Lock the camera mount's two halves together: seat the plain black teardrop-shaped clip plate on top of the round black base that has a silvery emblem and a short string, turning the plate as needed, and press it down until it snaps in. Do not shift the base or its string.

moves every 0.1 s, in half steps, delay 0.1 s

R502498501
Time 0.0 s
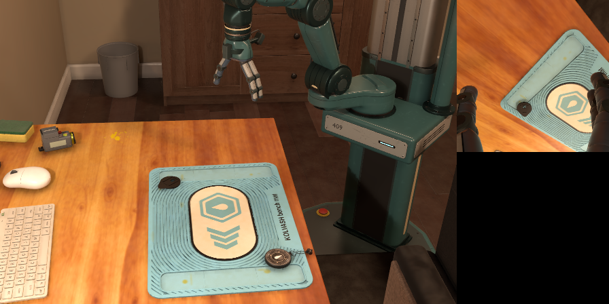C531 R504649578500600500576500435106t500437622i510562623m490562623e549609611

R502500501
Re501490503
Re504480505
R501500503e503472506
Re503468506
Re503464506
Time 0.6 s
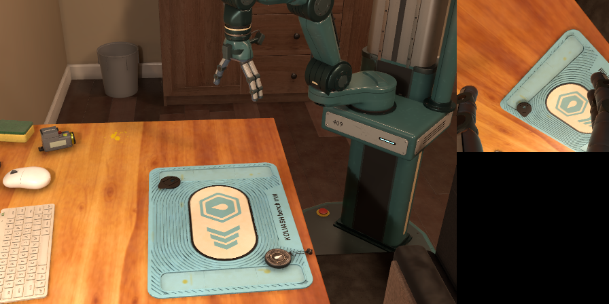C531 R504649578500600500576500435106t500437622i510562623m490562623e549605612

Re503460506
Re502460505
Re501462503
Re501464503
Re499470502
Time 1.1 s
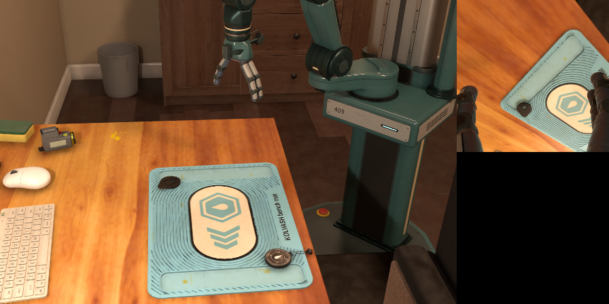C531 R504649578500600500576500435106t500437622i510562623m490562623e550595613

Re499476502
R502496501
R502496501e500490500
hold
hold
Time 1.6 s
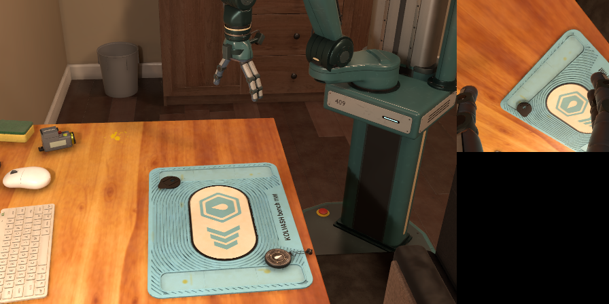C531 R504649578500600500576500435106t500437622i510562623m490562623e550589613

hold
hold
hold
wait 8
R496502498500508500500t500504500i500496500m500496500
R490506493497520501500t500512500i500488500m500488500
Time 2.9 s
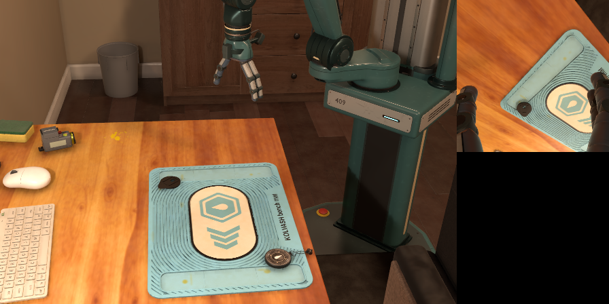C531 R504649578500600500575500434106t500437622i510562623m490562623e550589613

R482514483497536501500
R473520479497554501500t500510499i500490499m500490499
R466528470495570502500t500507500i500490499m500490499
R461532467493582501500t500506500i500489496m500489496
R458534464493586501500t500506500i500488491m500488491
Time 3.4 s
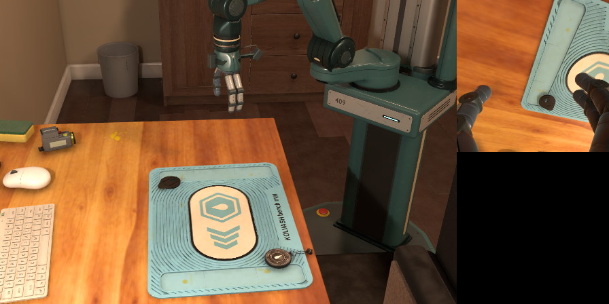C531 R497655571499600497535498406080t500451622i510546623m490546623e545592608

R458536464491588500500t500506497i500493494m500493494
R458538464492590498500t500507494i500496494m500496494
R458538464491590495500t500508492i500497495m500497495
R460540465490588497500t500508492i500499499m500499499
R462540466490588497500t500508499i500496500m500496500
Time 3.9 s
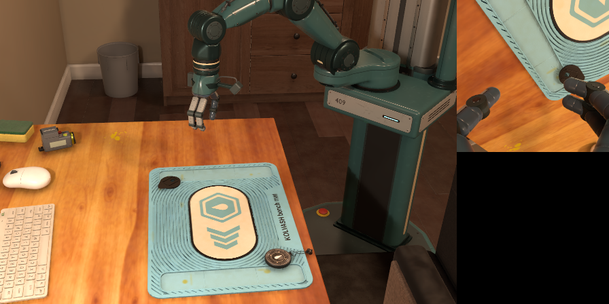C531 R486664562498600492460492409059t500461618i510535614m490535614e535601598

R462540466489588494500t500498500i500499498m500499498
R461544467490588493500t500500497
R463548468490590493500t500503498i500498499m500498499
R466550470489590492500t500511497i500492498m500492498
R470552475487588491500t500500498i500501500m500501500
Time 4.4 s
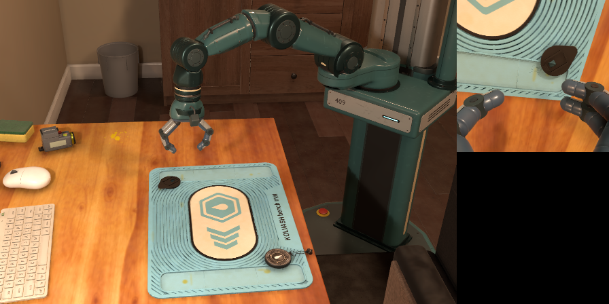C531 R474678551495599486403492479050t500467613i510532612m490532612e527615589

R473554479489582492500t500501499i500499499m500499499
R481550485490566493500t500495499i500505500m500505500
R490542490494546494500i500503500m500503500
R496528495496524498500
R498518499
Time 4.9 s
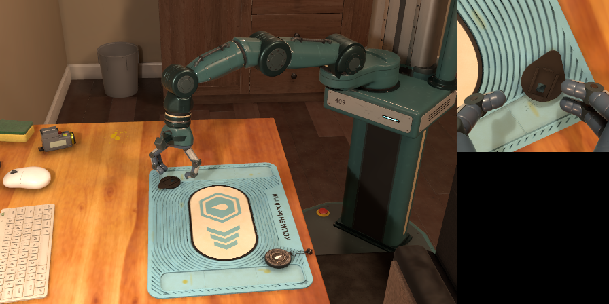C531 R468692546493598482408500539050t500467611i510532611m490532611e522630586

Rt500499500
hold
R504498502
hold
hold
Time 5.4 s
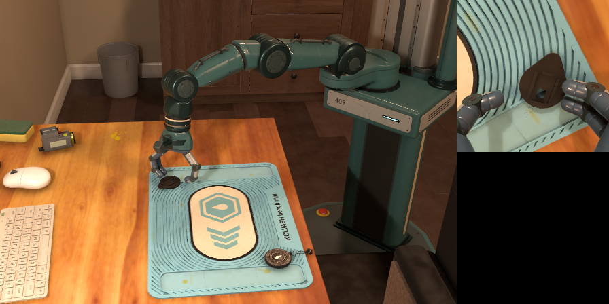C531 R468693546492598482408500540052t500466611i510533611m490533611e522631585

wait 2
R503498504
hold
R503498504
hold
R504498502
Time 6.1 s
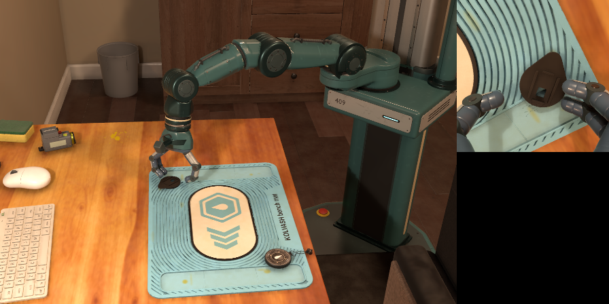C531 R468693546492598482408500540052t500466611i510533611m490533611e522631585

hold
R499500502500506500500
R492500502498518499500
R490500501497526501500
R490500501499528502500
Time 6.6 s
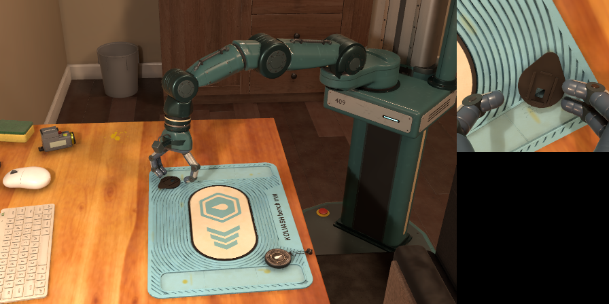C531 R468693546492598482411501546052t500466611i510533611m490533611e522632585

R493504501500522500500
R496508503
R501510503
R501510503
R502508501
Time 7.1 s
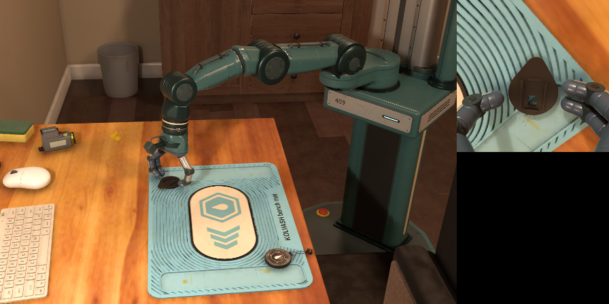C531 R465695546489598483419501558052t500466611i510533611m490533611e522635585

R504504502
hold
hold
hold
Rt500505498i500495498m500495498
hold
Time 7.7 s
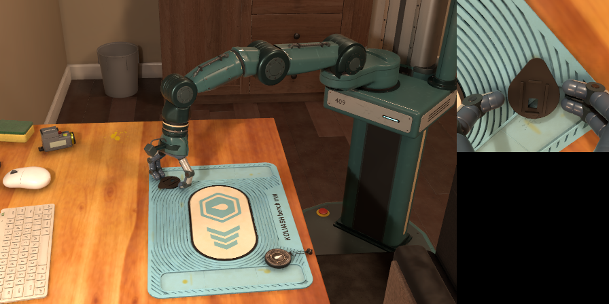C531 R466696546489598483419501558051t500467610i510532611m490533611e522636585

hold
Ri500497499m500497499
Rt500504499i500499499m500499499
Rt500507499i500497499m500497499
Rm500496499
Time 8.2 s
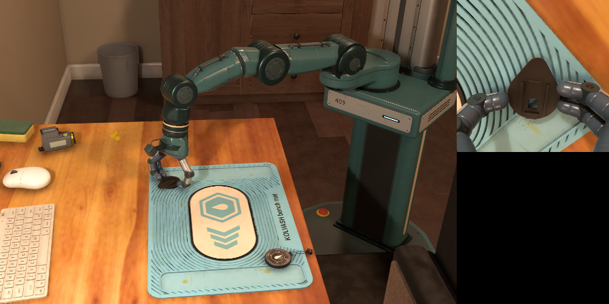C531 R466697546489598483419501558043t500471608i510528609m490529609e522636585

Rt500507498i500496499m500495499
Ri500495499
R501496503t500507497i500494498m500494498
R501492503t500508497
R503488504
R504484505t500509497i500493497m500494499
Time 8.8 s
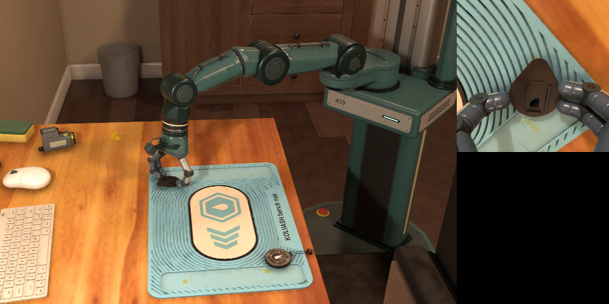C531 R465696546489598483419501558042t500472609i510528610m490528609e522636585

R513476498
R525466488
R543464471499500502500
R558472452497498505500
R568484437494498506500
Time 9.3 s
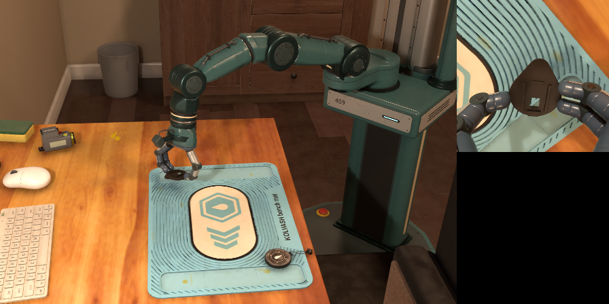C531 R472688541488598482419500558041t500473609i510529609m490528609e526626583

R571492432494498506500
R571496432494498506500
R569496431494498506500
R569498431494498506500
R570500433494498506500
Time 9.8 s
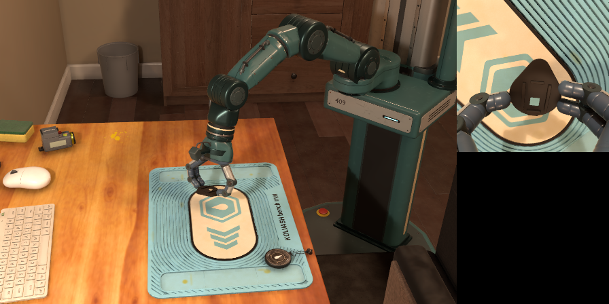C531 R491687521482596477418498557041t500473609i510528609m490528609e541615573

R570500433493498508500
R568498432493498508500
R567500431494498506500
R567502431494498506500
R561502437494498506500
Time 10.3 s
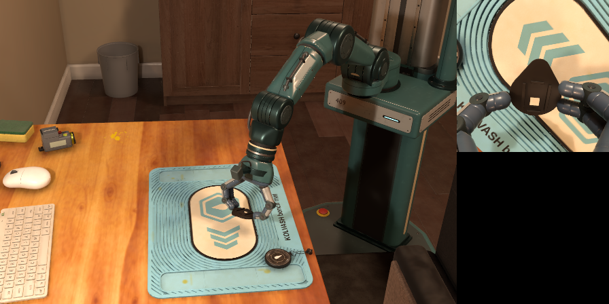C531 R510687502476593472417495555041t500473609i510529609m490528609e554614563

R552500451494498506500
R537500465495498504500
R523498478
R513498489
hold
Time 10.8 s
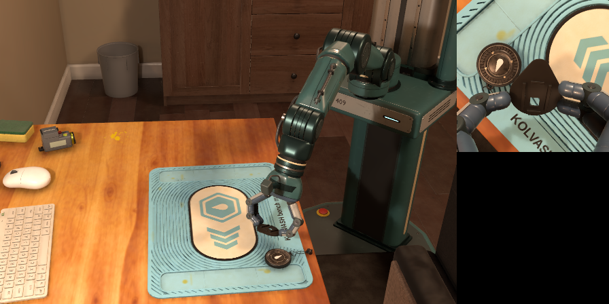C531 R521688490473591468416494554041t500473609i510529609m490528609e562617556

hold
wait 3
R498498504
hold
R498498504
hold
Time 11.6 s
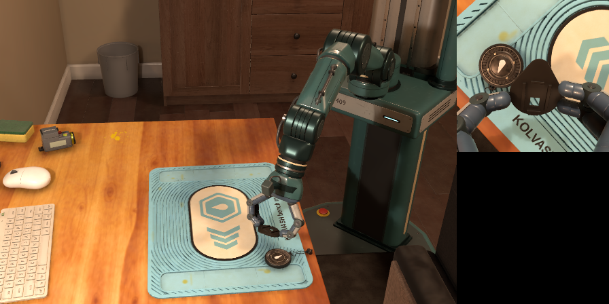C531 R521688490473591468416494554041t500473609i510529609m490528609e563617556

hold
R502500496
R506500489500498500500
R511502479500496500500
R514504469500496500500
R515504465500496500500
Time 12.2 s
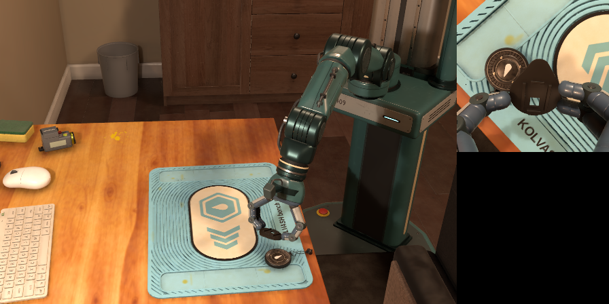C531 R522688487474591468415494553041t500473609i510529609m490528609e563620554

R514506466497494501500
R510506478
R506506489
R503508499500498500500
R501508503
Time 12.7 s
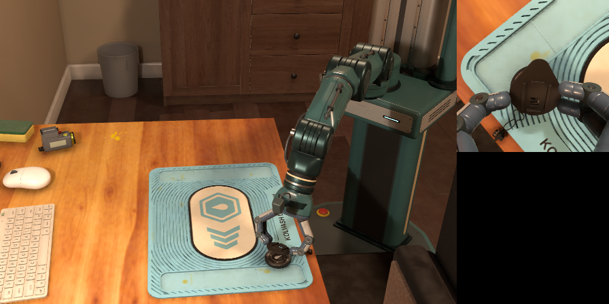C531 R525690479475591467414494550041t500473609i510529609m490528609e563630550

R500508504
R500508504
R501508503
R501510503
hold
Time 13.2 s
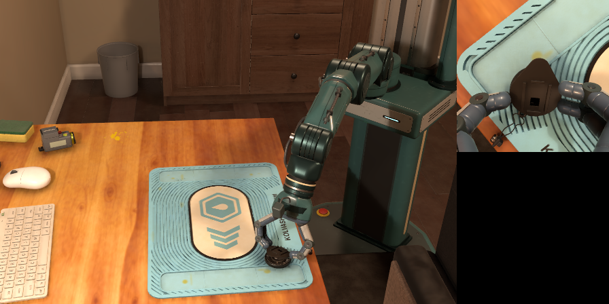C531 R525692479475591467413494549041t500473609i510529609m490529609e563632550

Rm500495501
hold
hold
R502504505
R503506506
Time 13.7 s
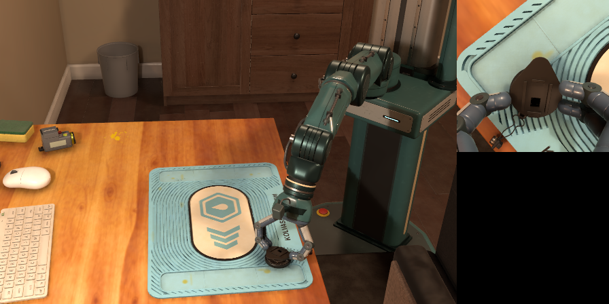C531 R525693479475591467413494549042t500473608i510529610m490529608e563632550

hold
Ri500491496
R503504504
hold
hold
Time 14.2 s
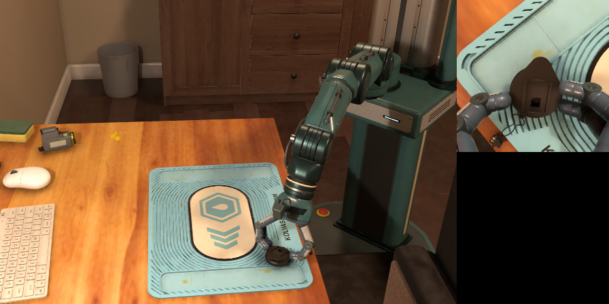C531 R525693479475591467413494549042t500473608i510529610m490529608e563631550

hold
hold
hold
hold
R503502504t500506498i500493496m500496501
